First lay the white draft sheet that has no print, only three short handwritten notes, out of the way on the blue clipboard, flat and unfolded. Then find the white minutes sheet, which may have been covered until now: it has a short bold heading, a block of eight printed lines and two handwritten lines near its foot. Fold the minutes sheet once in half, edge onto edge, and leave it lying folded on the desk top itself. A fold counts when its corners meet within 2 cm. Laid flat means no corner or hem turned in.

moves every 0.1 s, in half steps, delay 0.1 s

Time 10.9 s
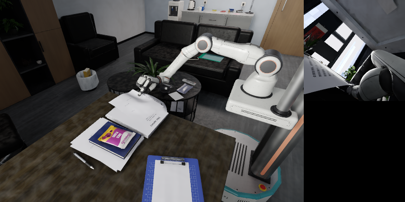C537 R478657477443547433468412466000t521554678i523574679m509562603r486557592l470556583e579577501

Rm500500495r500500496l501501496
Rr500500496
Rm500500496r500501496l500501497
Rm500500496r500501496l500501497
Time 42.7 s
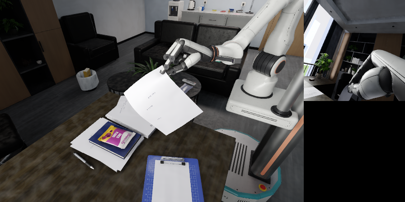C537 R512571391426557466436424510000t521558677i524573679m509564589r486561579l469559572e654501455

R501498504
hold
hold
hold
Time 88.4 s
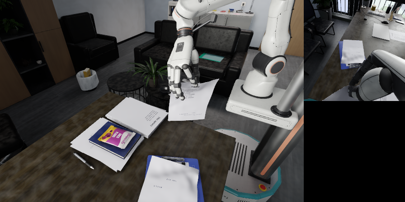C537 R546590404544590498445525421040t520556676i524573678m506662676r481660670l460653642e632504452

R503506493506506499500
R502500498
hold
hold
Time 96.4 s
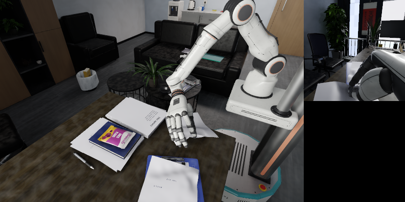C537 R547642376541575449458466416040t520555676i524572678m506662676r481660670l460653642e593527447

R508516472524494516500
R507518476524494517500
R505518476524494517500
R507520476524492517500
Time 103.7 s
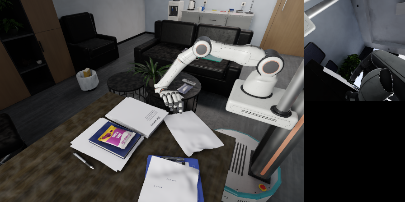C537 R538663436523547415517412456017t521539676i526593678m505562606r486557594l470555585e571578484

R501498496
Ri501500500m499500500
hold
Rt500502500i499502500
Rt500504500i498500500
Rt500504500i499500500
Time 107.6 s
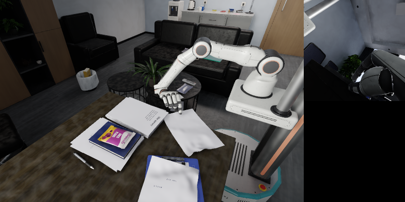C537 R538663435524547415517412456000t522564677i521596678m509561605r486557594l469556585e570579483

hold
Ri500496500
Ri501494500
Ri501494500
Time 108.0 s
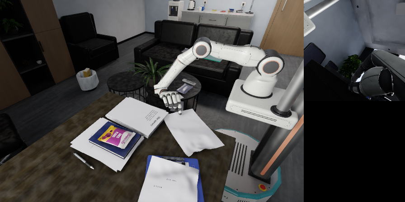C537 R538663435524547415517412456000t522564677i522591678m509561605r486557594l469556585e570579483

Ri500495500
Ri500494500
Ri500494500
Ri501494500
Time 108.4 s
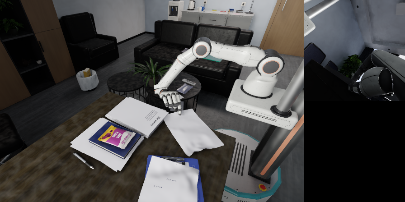C537 R538663435524547415517412456000t521563677i522584679m509561605r486557594l469556585e570579483

Ri501492499
Ri501492499
Rt500508497i501491497r500500499
Rt502523491i504478492m500500497r500501496l501500497
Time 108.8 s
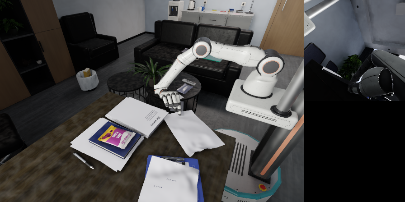C537 R538663435524547415517412456000t521559678i522580679m509561605r486557594l469556585e570579483

Rt503536484i506466485m500499495r500500496l501501496
R502494502t504540482i507462482r500500496
R502488502m500500495r500500496l501501496
R502486500m500500495r500500496
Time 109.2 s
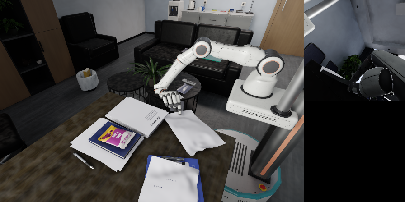C537 R538662435524547415517412456000t522560678i524580679m509561600r486557590l470557581e571578483

R502486500r500501496l501501497
R502486500m500500496r500501496l500501497
R502486502m500500496r500501496l500501497
Rm500500496r500501496l500501497
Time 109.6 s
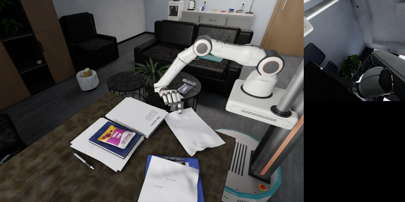C537 R538659435524547415517412456000t522560678i524580679m509561595r486558584l470558576e571576483

Rm500501496r499501496l500501497
R502498500r499501497l500501497
Rm500502498r499502498
Rm500502498
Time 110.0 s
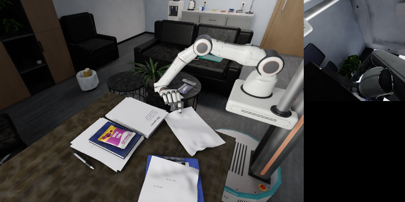C537 R538659435524547415517412456000t522560678i524580679m509562590r486559580l469559573e571575483

Rr500502499
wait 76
Rm498496502r499497503l501498504
Rm499500507r499499506l502499505
Rm500500507r499499506l502499505
Rm500500507r499499507l500499506
Rm499501508r498499507l500499506
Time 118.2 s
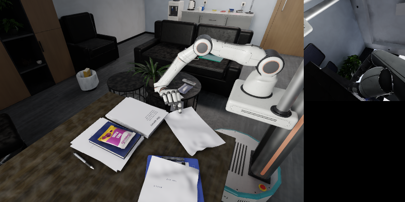C537 R538659435524547415517412456000t522560678i524580679m509563595r485559585l470558577e571575483

Rm499501508r498500507l500499506
Rm499501508r498500507l501500506
Rm500502508r499501508l501500506
Rm500502508r500501508l501501507
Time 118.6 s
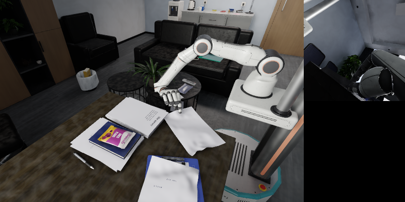C537 R538659435524547415517412456000t522560678i524580679m508563604r483558593l469556585e571575483

Rm500503508r500502508l501501507
Rm500503508r500502508l501502507
Rm500504508r500502508l501502507
Rm500504508r500503508l501502507
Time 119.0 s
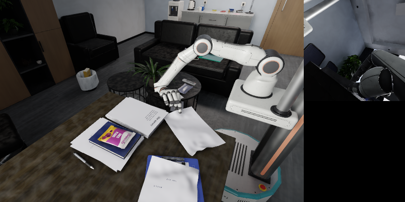C537 R538659435524547415517412456000t522560678i524580679m508566615r483561604l469557594e571575483

Rm499505508r500503508l501503507
Rm499505508r500504508l501503507
Rm500505508r500504508l501504507
Rm500506508r500505508l500504507
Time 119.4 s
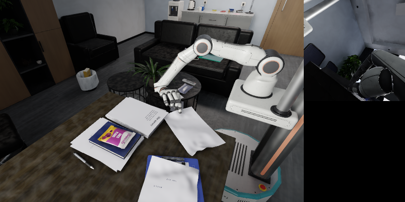C537 R538659435524547415517412456000t522560678i524580679m507572625r483564615l470560603e571575483

Rm501506508r500505508l500504507
Rm500507508r501506508l499504506
R506496499500500502500m500507507r501506507l499504506
R519492492502498502500m500508507r501507507l499505506
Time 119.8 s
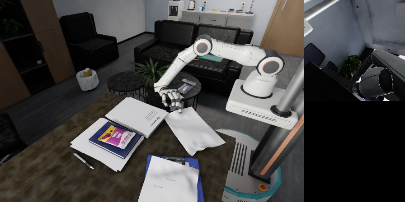C537 R538659435524547415517412456000t522560678i524580679m507579635r483570625l469564612e571575483

R530486486502498502500m500508507r500507507l499505506
R533482481503498504500m500509507r500508507l501505505
R527474482505498503500m500509506r499508507l502508506
R518462480507494503500m499510506r499509506l502508505
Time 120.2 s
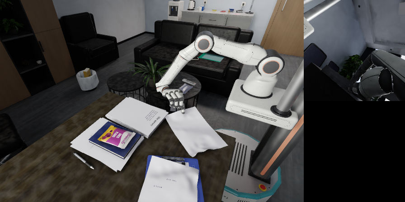C537 R543657432524549416519413455003t522560678i524580679m507589644r484579635l467570620e572569482

R510448480509492504500m499510506r499509506l502508505
R501434477509490506500m500510505r500509506l501509505
R496424478512488508500m500511505r500510505l501509504
R491422477512488508500m500511504r500510505l501509504
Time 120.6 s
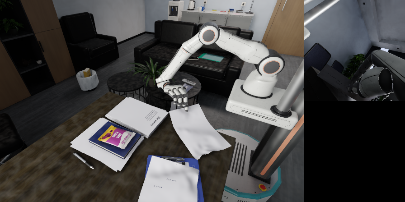C537 R545647428526555421524417450009t522560678i524580679m506602652r483591643l468581627e575556477

R491420477511488506500m500511504r500511504l501507504
R489422476511490506500m500511503r500510504l501505503
R485422475511490506500m500508503r500508504l501504503
R482424473518492507500m500506503r500505503l501504503
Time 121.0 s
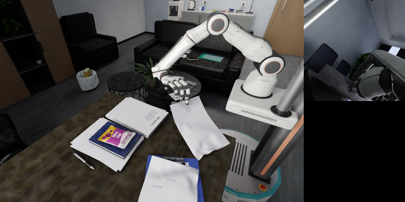C537 R542631423529565429533424444016t522560678i524580679m507616657r483604649l468591633e581542470

R479424470524496507500m500504503r500504503
R477424468524500509500m500503503r500503503l501503503
R475424468527500511500m500503503r500503503l501503503
R473426469527500511500m500503503r500503503l500503503
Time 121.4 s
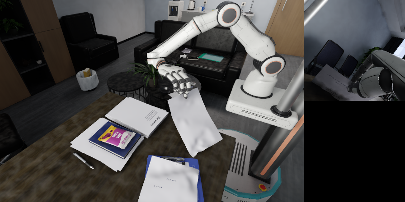C537 R537615417528577442539436434020t522560678i524580679m506623661r483611654l468595636e588531463

R471428467527500511500m500504503r500503503l500504502
R473436471526500509500m500504503r500503503l500504502
R474442473527500511500m500504503r500504503l500504502
R477454478522498516500m500504503r500504503l500503502
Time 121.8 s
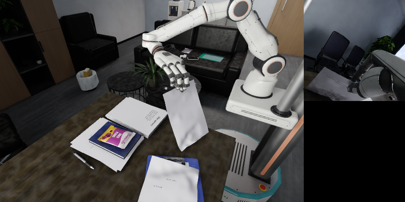C537 R530601411523589461543455422022t522560678i524580679m506628666r483615658l468600640e594525457

R477460480516494519500m500504502r500504503l500503502
R481470486515494521500m500504502r500504502l500503502
R481476488517494521500m500504502r500504502l500503502
R483480489517494521500m500504502r500504502l500503502
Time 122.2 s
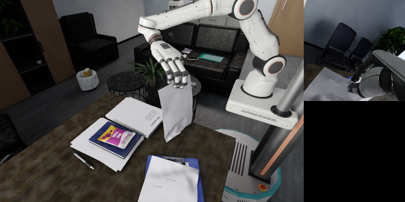C537 R524594408513596476550473418025t522560678i524580679m506633669r483620662l468604643e596523453

R485484489515494521500m500504502r500504502l500503502
R494490489512494520500m500504502r500504502l500504502
R501498487511496516500m500504502r500504502l500504502
R511506485511498514500m500504502r500504502l500504502
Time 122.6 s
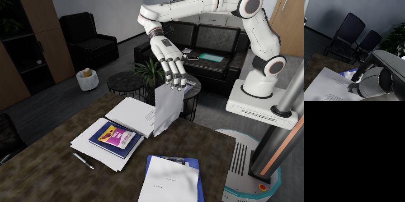C537 R520591406500599488557490418028t522560678i524580679m506639672r483626664l468609645e599521450

R520512486509500512500m500505502r500504502l499504501
R527514482506500511500m500505501r500504502l499505501
R532512479504500511500m500505501r500504502l499505501
R539510473504500509500m500505501r500505501l500504501
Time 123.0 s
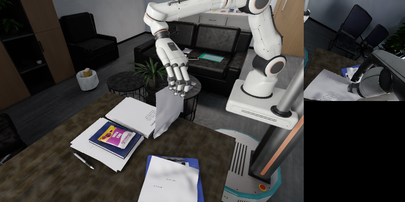C537 R522594403491599495558501418031t522560678i524580679m506645674r483631667l467615647e606516447

R543508473504500507500m500504501r499505501l500504501
R543508471503500505500m500505501r499505501l500504501
R543510471503500505500m500505501r500504501l499504501
R543514471503500504500m500505501r500504501l499504500
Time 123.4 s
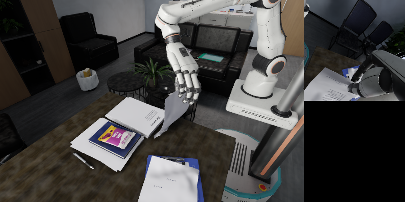C537 R530597397485599499557508419034t522560678i524580679m506651675r482638669l467621649e615511446

R543518471503500504500m500505501r500504501l499505500
R539522473m500505500r500504501l499505500
R539526473498498498500m500505500r500505501
R538530476r500505500l499504500
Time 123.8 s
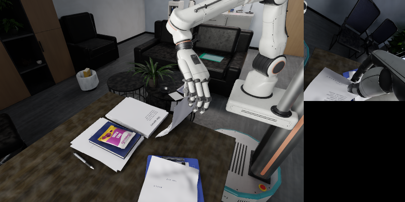C537 R538601390482598502557512419037t522560678i524580679m506659676r482643670l466627649e622508445

R536532476498500498500r500505500l500504500
R534534477498500498500r500505500l500504500
R534536477497500496500r500504500l500504500
R534538477r500505500l499504500
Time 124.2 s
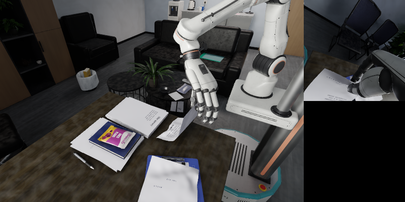C537 R546608384484599500558510419039t522560678i524580679m506662676r482650670l465632649e624508444

R532534479496500499500r499505500l499505499
R520518490r499505500l499505499
R508504498r499505499l499506498
Rl499505498
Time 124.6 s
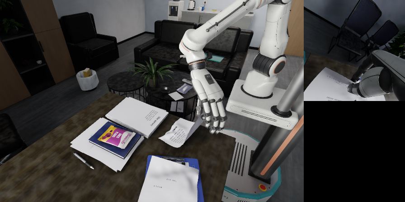C537 R552615380485599499558508419039t522560678i524580679m506662676r481657670l464638648e625507443

Rl498505498
hold
Rl499503499
Rl500503499
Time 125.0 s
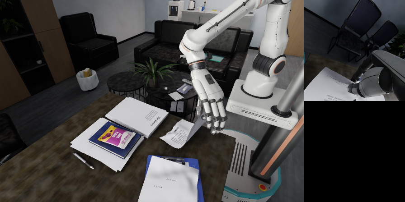C537 R552615380485599498558507419039t522560678i524580679m506662676r481660669l461647645e625507443

Rl500503499
Rl499503499
Rl498505497
R502498502500500498500
R501502504491502488500
R497508505481504477500
R495512507478504472500
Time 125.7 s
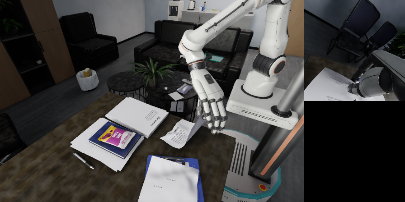C537 R552615380489599496558503418039t522560678i524580679m506662676r481660669l460650644e623508443

R497514507477504470500
R497514507475504470500
R497516507475504470500
R494522509477504470500
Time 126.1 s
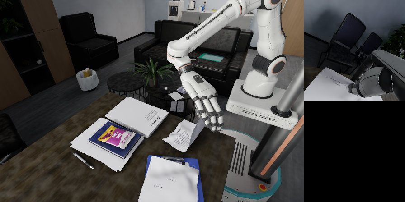C537 R552618380509597479553477418039t522560678i524580679m506662676r481660669l460650644e612513443

R490534512477504470500
R485556517478502472500
R480574523478500474500
R471584528480500473500
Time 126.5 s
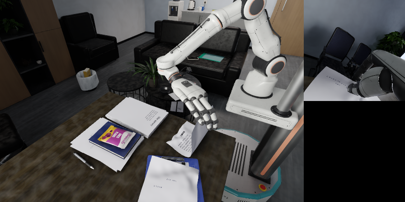C537 R551625381528588462544453424039t522560678i524579679m506662676r481660669l460650644e596524444

R466586534481502477500
R463576536489502486500
R461560539
R458540542502500502500
